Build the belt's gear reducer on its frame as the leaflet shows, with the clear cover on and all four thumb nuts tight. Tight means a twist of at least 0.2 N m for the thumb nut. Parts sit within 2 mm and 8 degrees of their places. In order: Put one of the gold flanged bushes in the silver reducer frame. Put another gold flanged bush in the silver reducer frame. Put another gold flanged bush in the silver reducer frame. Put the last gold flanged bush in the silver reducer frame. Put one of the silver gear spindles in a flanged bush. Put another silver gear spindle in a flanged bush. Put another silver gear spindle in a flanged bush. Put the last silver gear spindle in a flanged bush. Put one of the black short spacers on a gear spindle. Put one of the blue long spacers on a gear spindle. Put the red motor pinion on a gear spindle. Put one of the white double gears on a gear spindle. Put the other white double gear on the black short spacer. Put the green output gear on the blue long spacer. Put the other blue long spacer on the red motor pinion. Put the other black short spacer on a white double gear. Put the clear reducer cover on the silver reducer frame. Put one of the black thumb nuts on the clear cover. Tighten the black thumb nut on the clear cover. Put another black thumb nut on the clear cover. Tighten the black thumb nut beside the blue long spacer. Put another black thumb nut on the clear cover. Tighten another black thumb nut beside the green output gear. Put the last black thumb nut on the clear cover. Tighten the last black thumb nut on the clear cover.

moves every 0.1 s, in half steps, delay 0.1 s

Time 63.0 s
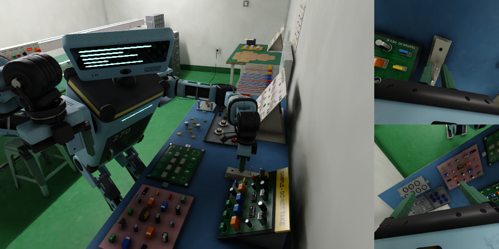C531 R431589350500600500558500581110e359557363 L553659429500600500526500597022e543612505

L500500500500500500478
hold
hold
hold
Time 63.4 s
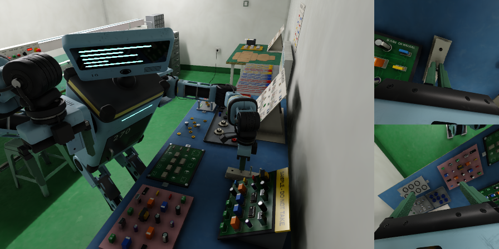C531 R431589350500600500558500581110e359557363 L553659429500600500526500597006e543612505

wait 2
L500488500
L500474500
L500452500
L500432502
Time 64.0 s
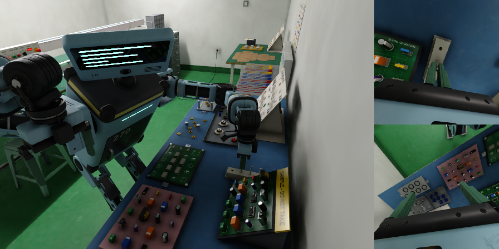C531 R431589350500600500558500581110e359557363 L553655429500600500526500597006e543609505

L499414508
L498410520502498500500e501442510
L496436555502488500500e509450547
L493468587500478500500e515474587
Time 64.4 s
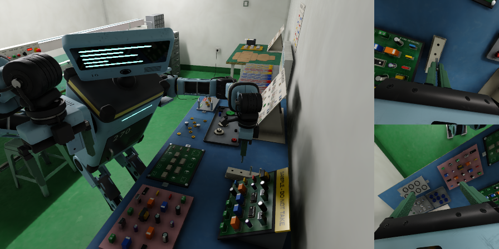C531 R431589350500600500558500581110e359557363 L552637432500600500524500597006e544598509

L493490605500474500500
L491498608500476502500
L491502608500476502500
L491502608502476502500
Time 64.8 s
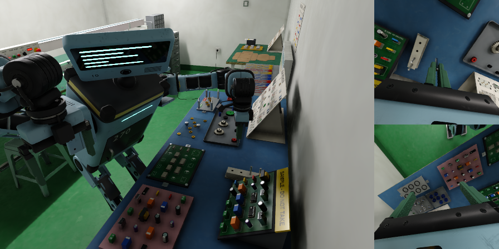C531 R431589350500600500558500581110e359557363 L550635455500600499506501600006e546599532

L491502608502478502500
L491502608500478500500
L491502608500476500500
L491502608502476502500
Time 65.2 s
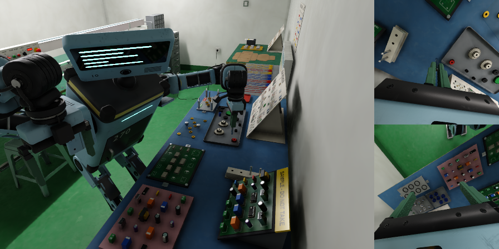C531 R431589350500600500558500581110e359557363 L548635478501600499489501599006e541601555

L491500608502476502500
L491500606500476500500
L491500606500474500500
L491500608500474502500
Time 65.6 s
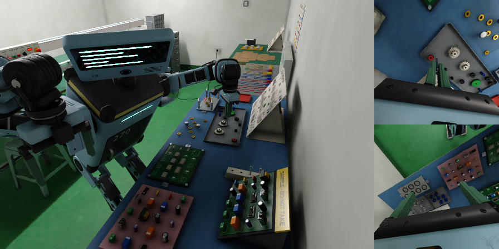C531 R431589350500600500558500581110e359557363 L546635501501600499471501596006e530602576

L491500606500476502500
L491500606502476500500
L491500606502476500500
L491500606500476500500
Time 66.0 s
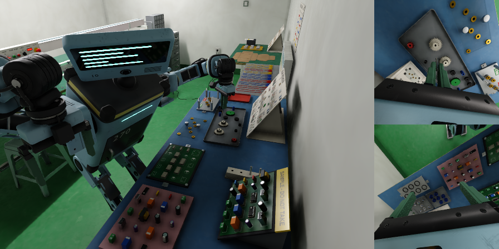C531 R431589350500600500558500581110e359557363 L544635525500600500453500588006e512604594

L491500606500474500500
L491500606502474500500
L491500606502476500500e408490540
L491500606500476502500e401468535
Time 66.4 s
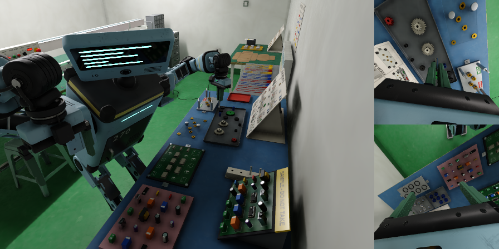C531 R431589350500600500558500581110e359557363 L541635548500600500437500578006e491603605

L491500606500476502500e404452524
L491500606500478500500e409446514
L493498605502478498500e420462508
L493498605502478498500
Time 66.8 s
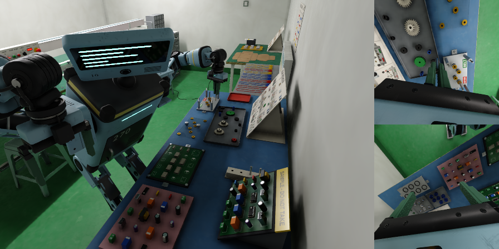C531 R431589350500600500558500581110e359557363 L539635572500600500424500565006e471593609

L491500606500478500500
L491502606500476500500
L493506603502474500500e468504501
L492514595502476500500
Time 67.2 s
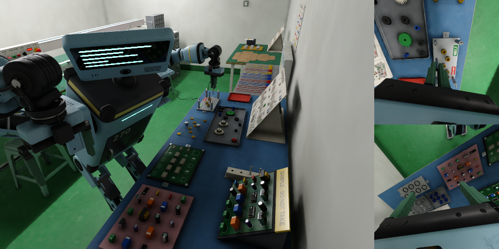C531 R431589350500600500558500581110e359557363 L537635595500600500414500551006e461593609

L495540567500484500500
L498562536
L499564514
L500552504e500518502
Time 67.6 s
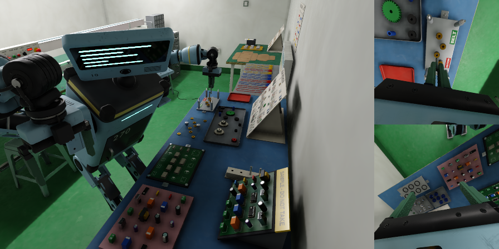C531 R431589350500600500558500581110e359557363 L536645608500600499409500542006e459595609

L500532500
L500516498
L500506498
hold
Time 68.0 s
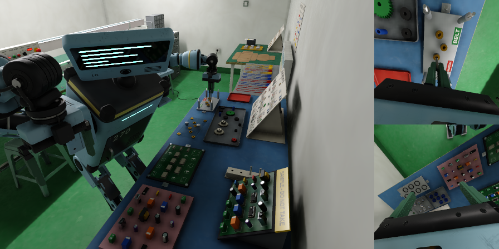C531 R431589350500600500558500581110e359557363 L535651608500600500409500543006e459597609

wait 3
L500502500
L500506502
L502508502
L502510500
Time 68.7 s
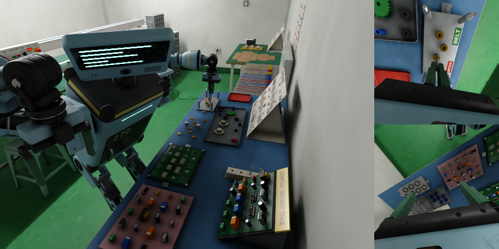C531 R431589350500600500558500581110e359557363 L536652608500600500409500543006e459597609

L500510500
L500510500
L500510500
L500510500
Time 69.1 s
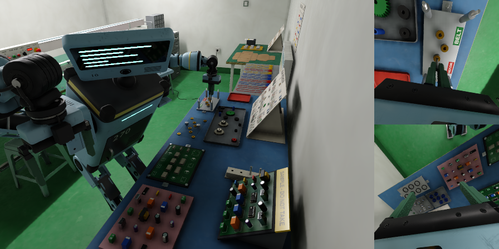C531 R431589350500600500558500581110e359557363 L536654608500600500410500543006e459597609

L500510500
L500510500
L500510500
L500508500
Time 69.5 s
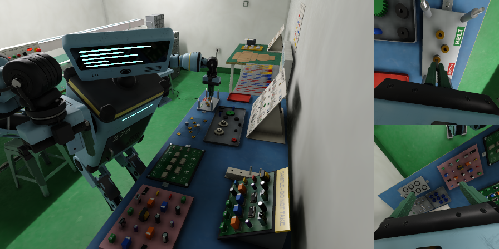C531 R431589350500600500558500581110e359557363 L536657608500600500410500543006e459598609

L500506500
hold
hold
L500500500
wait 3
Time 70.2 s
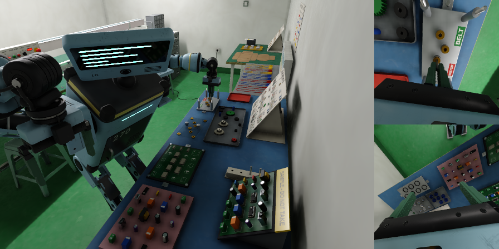C531 R431589350500600500558500581110e359557363 L536657608500600500410500543006e459598609

L500500500500500500515
L500500500500500500508
hold
hold
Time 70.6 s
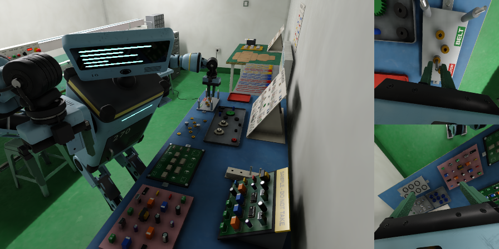C531 R431589350500600500558500581110e359557363 L536657608500600500410500543014e459598609

L500496500
L500488500
L500474498
L501450490
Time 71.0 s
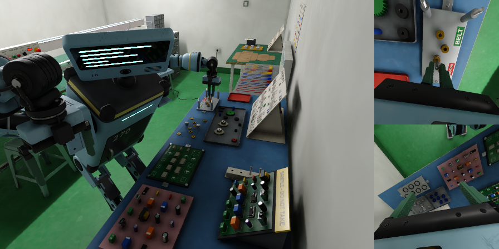C531 R431589350500600500558500581110e359557363 L536654608500600500410500543014e459597609

L505444469500504500500
L509460433500516500500e516496500
L512482404500524500500e528504501
L513494396500526500500e536504500
